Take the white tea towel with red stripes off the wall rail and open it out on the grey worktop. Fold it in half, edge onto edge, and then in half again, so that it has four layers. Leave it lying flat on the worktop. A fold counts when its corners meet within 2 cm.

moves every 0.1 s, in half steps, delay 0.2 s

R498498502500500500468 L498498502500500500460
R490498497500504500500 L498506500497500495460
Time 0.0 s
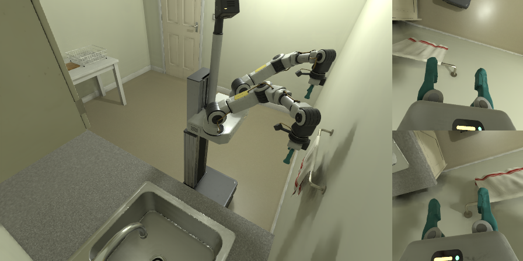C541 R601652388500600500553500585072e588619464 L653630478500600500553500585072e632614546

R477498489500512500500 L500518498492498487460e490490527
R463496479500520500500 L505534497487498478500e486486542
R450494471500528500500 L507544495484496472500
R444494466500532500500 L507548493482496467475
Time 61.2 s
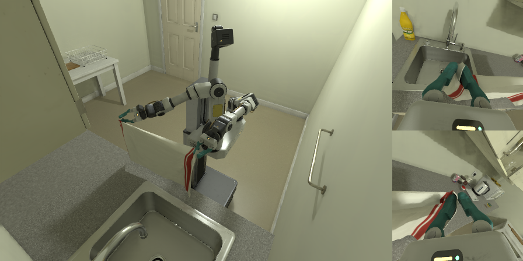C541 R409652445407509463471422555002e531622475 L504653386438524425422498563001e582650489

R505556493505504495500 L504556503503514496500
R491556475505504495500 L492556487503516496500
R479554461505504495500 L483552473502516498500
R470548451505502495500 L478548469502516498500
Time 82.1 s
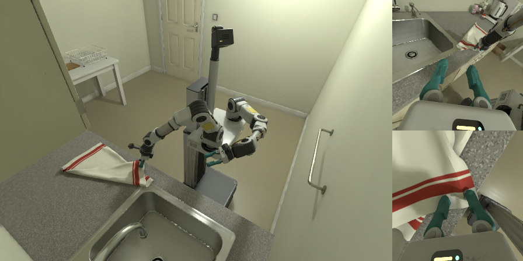C541 R426729438463593494482499598030e507633440 L517681405407535487485496599036e600682480

R502502500500500500500
R500502500500500500490
R500500500500500500490
R502500500500500500494
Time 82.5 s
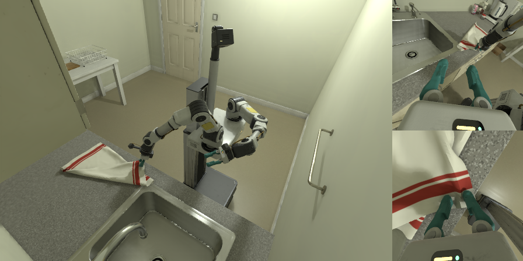C541 R426729438463593493483500598016e507633440 L517681405407535487485496599036e600682480

R502500500500500500495
hold
hold
R493482491500496502500
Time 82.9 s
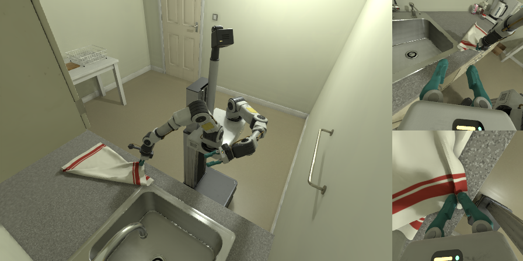C541 R426729438463593493483500599003e507633440 L517681405407535487485496599036e600682480

R483464479498492502500
R470450468497488504500
R462444456495484505500
R459446446495482507500
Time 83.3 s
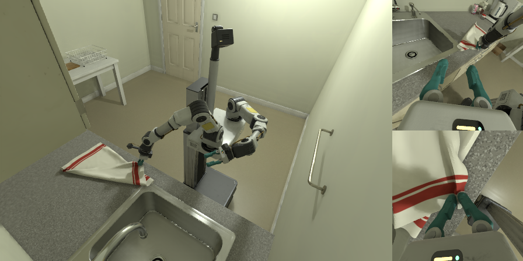C541 R423725435463592491479501598002e508633440 L517681405407535487485496599036e600682480

R460452438495480507500
R461462430495478509500
R464470426495476509500
R469480421495476509500
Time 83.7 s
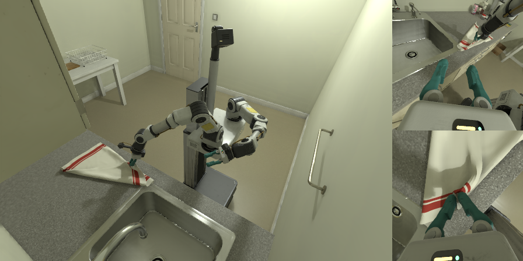C541 R415715423460590484466502594002e506635438 L517681405407535487485496599036e600682480

R473486418495478509500
R479494416495478509500
R484502413493478509500
R488508414493478509500
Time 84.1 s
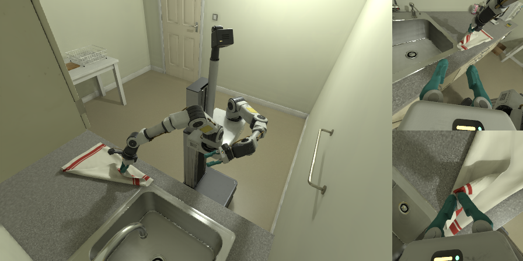C541 R408711407458587475452502588002e502639434 L517681405407535487485496599036e600682480

R492512412495478509500
R498516413495480509500
R502522415495482507500
R504524416495482507500
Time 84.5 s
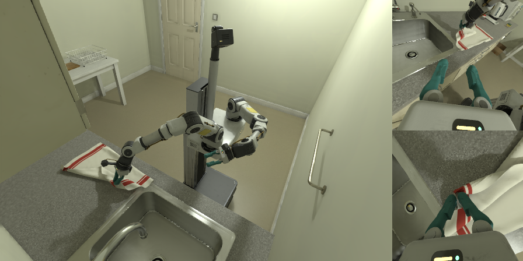C541 R406713389458584466439502579002e498645430 L517681405407535487485496599036e600682480

R506526416495482507500
R507532418495482507500
R508534426495484507500
R508532441495488505500
